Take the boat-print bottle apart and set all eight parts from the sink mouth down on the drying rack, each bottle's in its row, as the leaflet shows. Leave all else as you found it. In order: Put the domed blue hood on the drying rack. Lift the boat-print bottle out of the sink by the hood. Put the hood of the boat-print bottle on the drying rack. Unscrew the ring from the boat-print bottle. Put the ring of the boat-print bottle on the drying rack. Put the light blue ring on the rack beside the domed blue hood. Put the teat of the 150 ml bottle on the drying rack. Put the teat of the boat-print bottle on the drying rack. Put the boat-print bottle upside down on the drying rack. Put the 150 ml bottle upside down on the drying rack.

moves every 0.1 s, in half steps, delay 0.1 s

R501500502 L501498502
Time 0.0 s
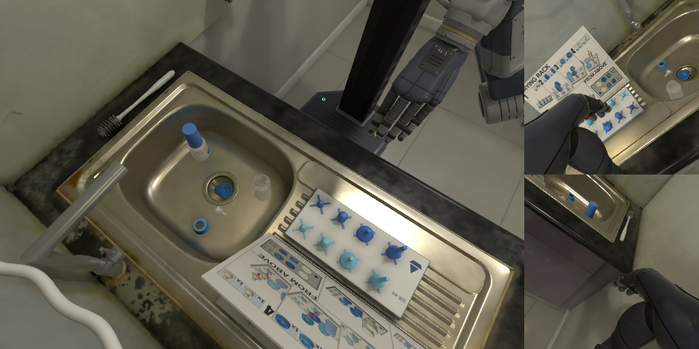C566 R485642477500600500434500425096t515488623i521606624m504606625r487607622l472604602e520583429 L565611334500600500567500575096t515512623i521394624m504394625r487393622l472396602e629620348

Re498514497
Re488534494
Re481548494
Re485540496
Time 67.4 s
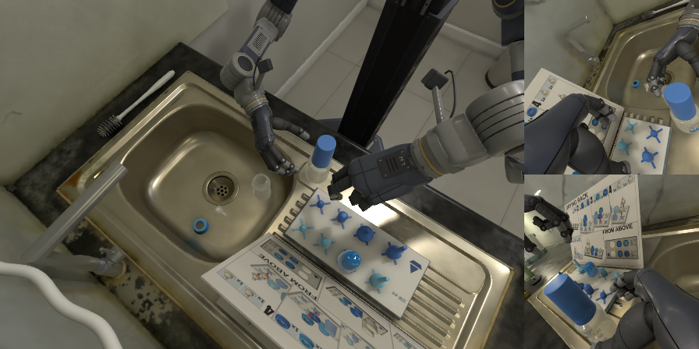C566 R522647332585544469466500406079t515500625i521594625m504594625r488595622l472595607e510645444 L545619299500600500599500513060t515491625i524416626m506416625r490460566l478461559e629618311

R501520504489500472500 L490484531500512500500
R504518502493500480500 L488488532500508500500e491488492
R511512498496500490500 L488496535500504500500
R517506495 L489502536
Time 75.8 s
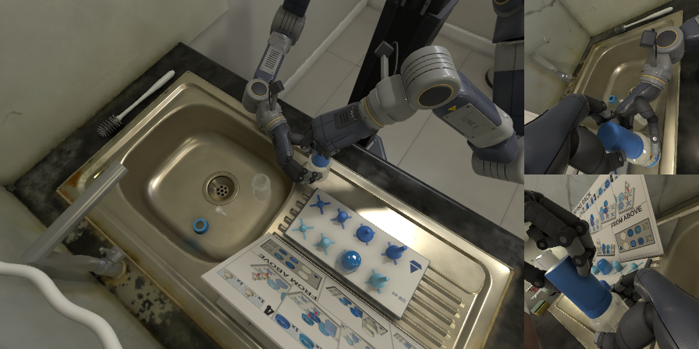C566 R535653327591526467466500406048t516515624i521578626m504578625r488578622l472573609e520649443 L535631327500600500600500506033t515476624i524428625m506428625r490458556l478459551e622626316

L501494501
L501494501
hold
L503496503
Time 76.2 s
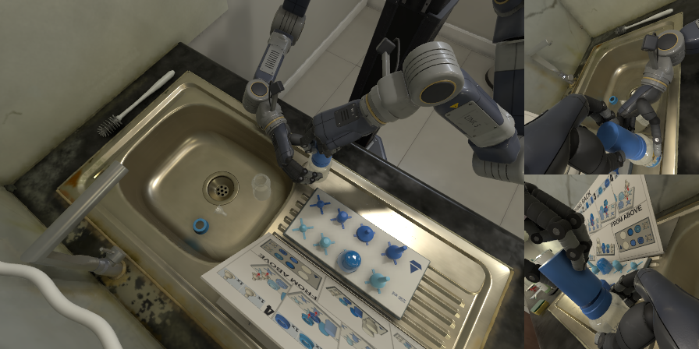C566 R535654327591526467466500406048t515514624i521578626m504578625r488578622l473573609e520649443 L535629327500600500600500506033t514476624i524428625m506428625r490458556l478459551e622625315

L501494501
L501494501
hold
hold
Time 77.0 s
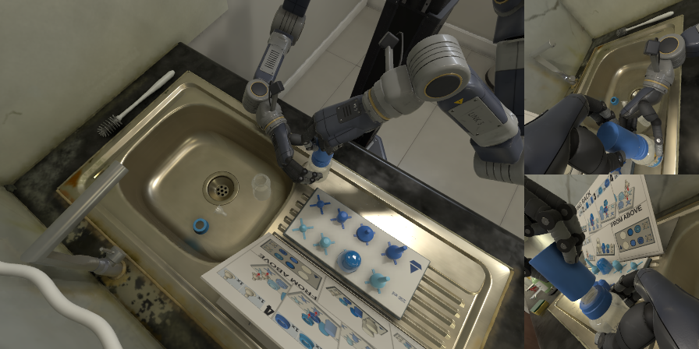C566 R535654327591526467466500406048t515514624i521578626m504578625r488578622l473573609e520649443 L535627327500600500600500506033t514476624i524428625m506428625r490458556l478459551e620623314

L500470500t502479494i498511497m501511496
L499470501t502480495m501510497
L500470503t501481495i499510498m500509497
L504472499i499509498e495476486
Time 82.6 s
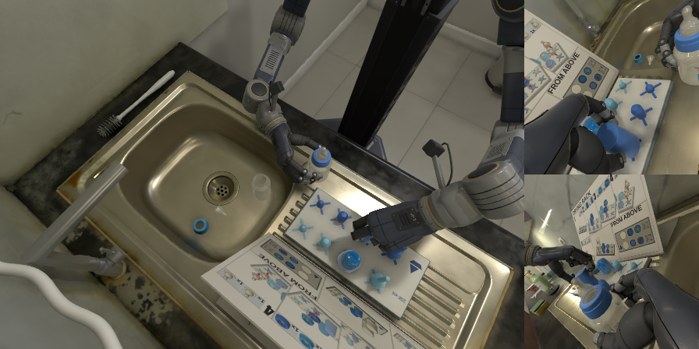C566 R535654327591526467466500406048t516514624i521578626m505578625r488578621l473573609e520649443 L559651286497600501597503523035t515478624i523428625m506428625r490457556l478458551e641636332

L500504503500500500500
L500498503
hold
hold
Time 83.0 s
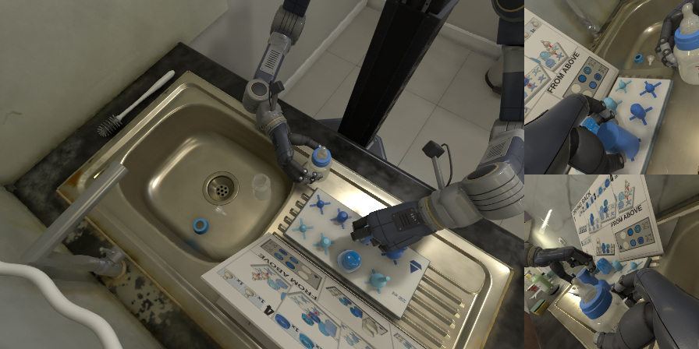C566 R535654327591526467466500406048t516514624i521577626m505578625r488578621l473573609e520649443 L559651286496600501597504523035t515477624i523428625m506428625r490457556l478458551e640636332

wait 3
Lt500491498i499505499m500505498
Lt500499500i500501500m500501500
Rt501541487m500486496 Lt500501500i500499500m500499500
Lt500502500i500497500m500497500
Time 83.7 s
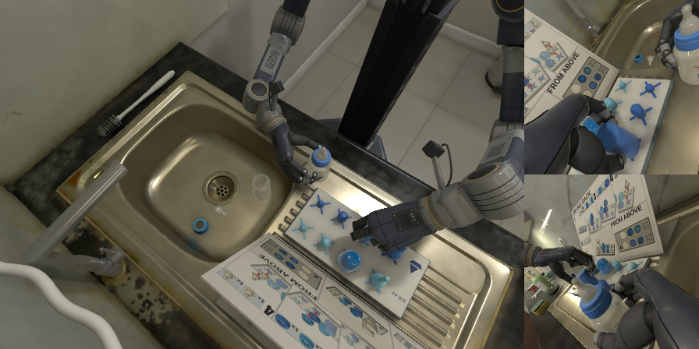C566 R535654327591526467466500406048t516514625i521577626m505577625r488578621l473573609e520649443 L559651286496600501597504523037t514479624i523428625m506427625r490457556l478458551e640636332

Lt500503500i500496500m500496500
Lt500508500i500493500m500493500r500501502l500501501
Lt500510500i500492500m500492500r500501504l500501502
Lr500502507l501502505
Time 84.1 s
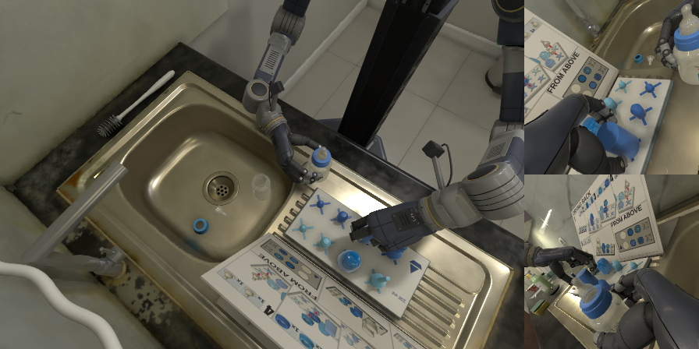C566 R535654327591526467466500406048t516514624i521578626m504577625r488578621l473573609e520649443 L559651286496600501597504523049t514485624i523421625m506421625r490458557l478458551e640636332

Lt501503500l501501503
Lr500500502l501501505
Lr500500502l501501504
Lr500500502l501501503
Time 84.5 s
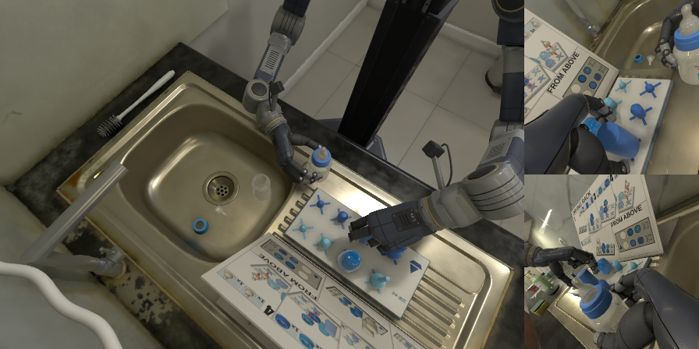C566 R535654327591526467466500406048t516514624i521578626m504577625r488578621l473573609e520649443 L559651286496600501597504523058t515490624i523417625m506417625r490459562l479460557e640637332

Lr500501503l500500502
Rt500541488 Lr500500502l500500501
hold
L501492501
L501480501
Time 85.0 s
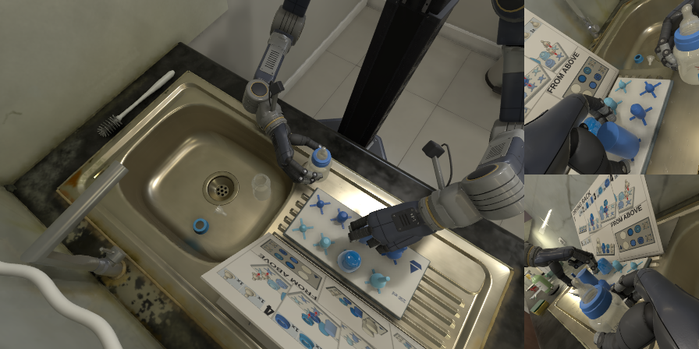C566 R535654327591526467466500406048t516514624i521577626m504577625r488578621l473573609e520649443 L559651286496600501597504523058t515490624i523417625m506417625r490460566l479461559e640637332

L500470503
L500466503
L500466503
L500466503
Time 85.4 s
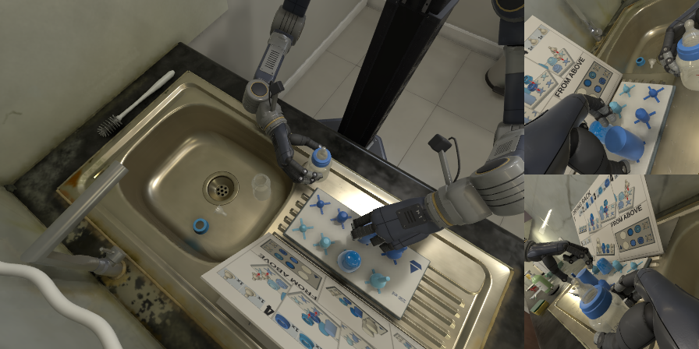C566 R535654327591526467466500406048t515514624i521577626m504577625r488578621l473573609e520649443 L559645286496600501597504523058t515490624i523417625m506417625r490460566l479461559e640634329

L497468508500506500500
L489472521499518499500
L483476532499528499500
L482476534499530499500
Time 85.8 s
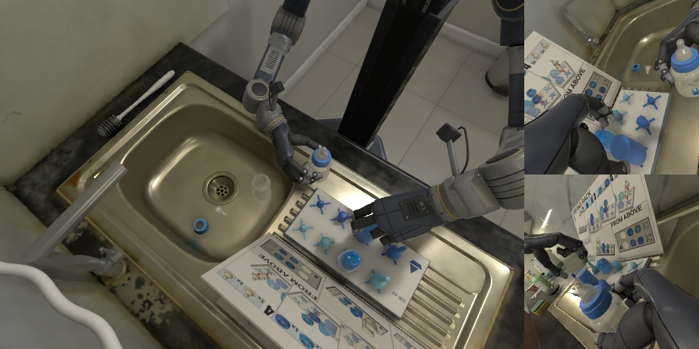C566 R535654327591526467466500406048t515514624i521577626m504577625r488578621l473573609e520649443 L558639289497600501599503514058t515490624i523417625m506417625r490460566l479461559e640631325

L484474533499530499500
L482474534499532499500
L482476534499532499500
L481476536500530500500e485474474
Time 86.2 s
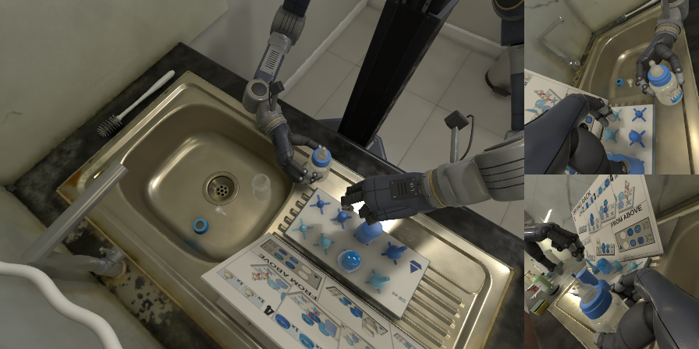C566 R535654327591526467466500406048t515514624i521577626m504577625r488578621l473573609e520649443 L554634295498600500600502493058t515490624i523417625m506417625r490460566l479461559e637627320

L481474536501530499500
L484474533500530497500
L483474532499530499500
L481474533499530499500
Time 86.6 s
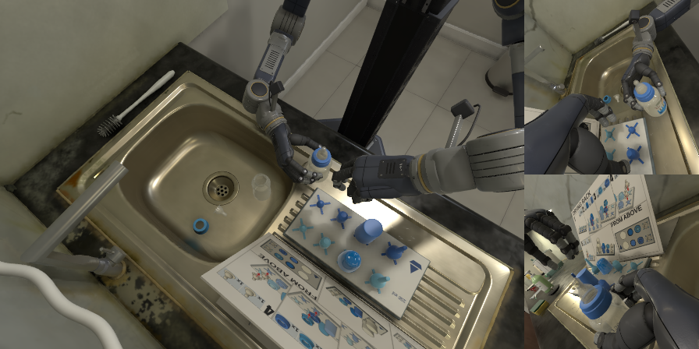C566 R535654327591526467466500406048t515514624i521577625m504577625r488578621l473573609e520649443 L550628303499600500595501468058t515490624i523417625m506417625r490460566l479461559e633622314

L481482533499530499500
L481494533500530500500
L481500533500530500500
L481504533500530500500
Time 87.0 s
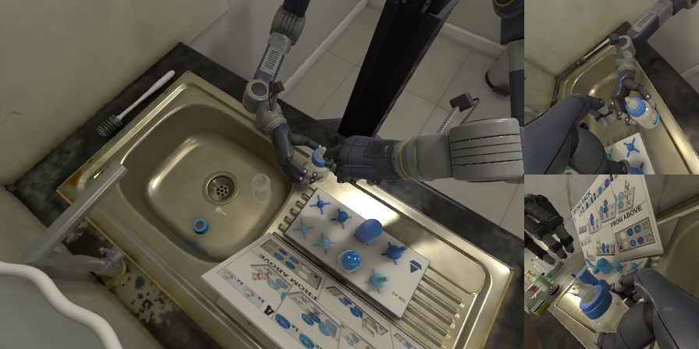C566 R535654327591526467466500406048t515514624i521577625m504577625r488578621l473573609e520649443 L546626310500600500585500447058t515490624i523417625m506417625r490460566l479461559e627618311

L483506532500530500500
L483504532500532500500
L481504533500530500500
L482504534500530500500
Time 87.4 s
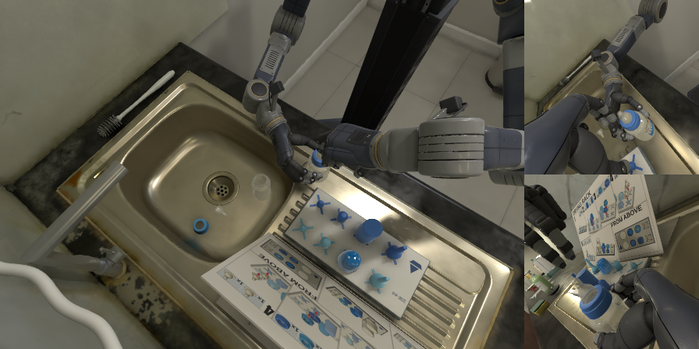C566 R535654327591526467466500406048t515514624i521577625m504577625r488578621l473573609e521649443 L542627316500600500570500429058t515490624i523417625m506417625r490460566l479461559e621616309

L484504533500530500500e472486493
Rt499541487r501495500 L481504533500530500500
L481504533500530500500
L484504533501530501500e468486497
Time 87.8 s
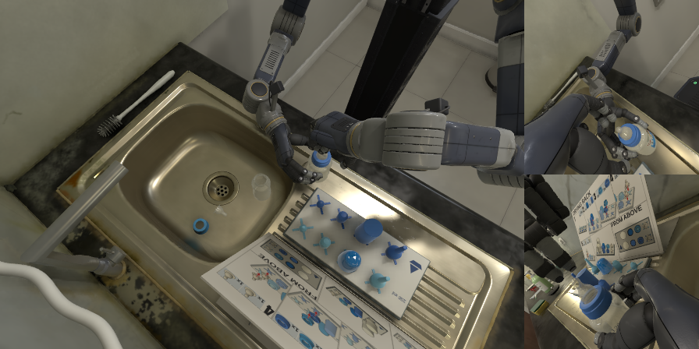C566 R535654327591526467466500406048t515514624i521577626m504578625r488578622l473573609e521649443 L537628323500600500552500415058t515490624i523417625m506417625r490460566l479461559e614614308

L487510528501524501500e482482492
L494522514500512500500e498488494
L498530504e504504502
L501534501e507514507
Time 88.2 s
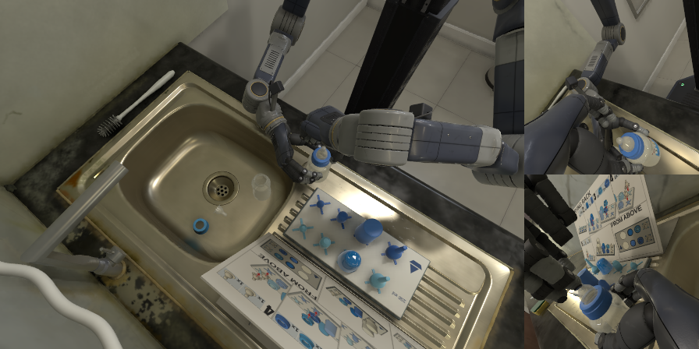C566 R535654327591526467466500406048t514514624i521577626m504578625r488578622l473573609e520649443 L535631327500600500539500408058t515490624i523417625m506417625r490460566l479461559e611611307

L503528500
hold
Rt501541487r500494499
hold
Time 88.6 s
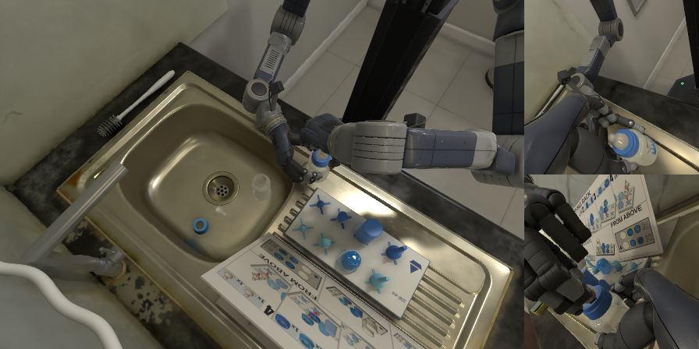C566 R535654327591526467466500406048t514514624i521577626m504578625r488578622l473573609e521649443 L535636327500600500539500408058t515490624i523417625m506417625r490460566l479461559e612614308

hold
L501510501
L503520503
L503524503
L503524503
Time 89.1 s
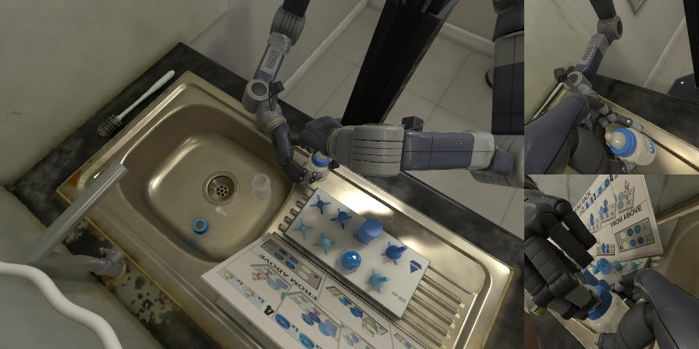C566 R535654327591526467466500406048t514514624i521577626m504578625r488578622l473573609e521649443 L535639327500600500540500408058t515490624i523417625m506417625r490460566l479461559e612615309

L503524503
Rt502541487 L503522503
hold
L501504501
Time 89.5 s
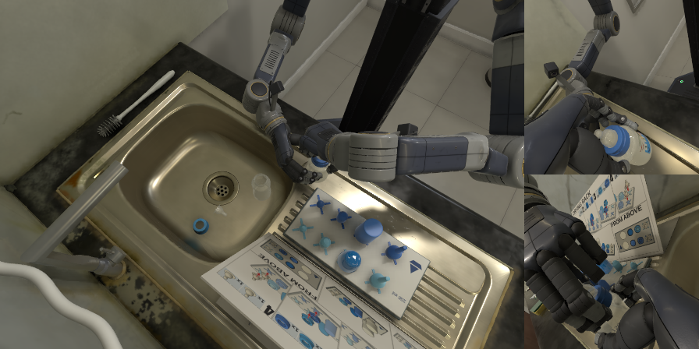C566 R535654327591526467466500406048t515514624i521577626m504578625r488578622l473573609e521649443 L536644327500600500539500408058t515490624i523417625m506417625r490460566l479461559e614618311

hold
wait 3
Lt500495500i500506500m500505500
hold
Lt500495500m500505500
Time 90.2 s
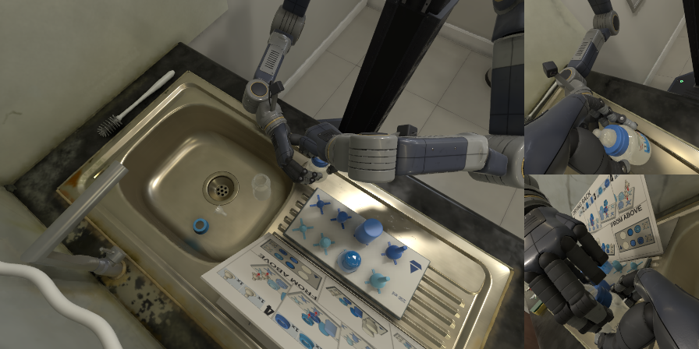C566 R535654327591526467466500406048t515514624i521577626m504578625r488578622l473573609e521649443 L536644327500600500540500408056t515489624i523418625m506418625r490460566l479461559e614618311

Lt500496500i500504500m500505500
Lt500496500i500504500m500505500
Lt500496500i500504500m500505500
Lt500496500i500504500m500505500
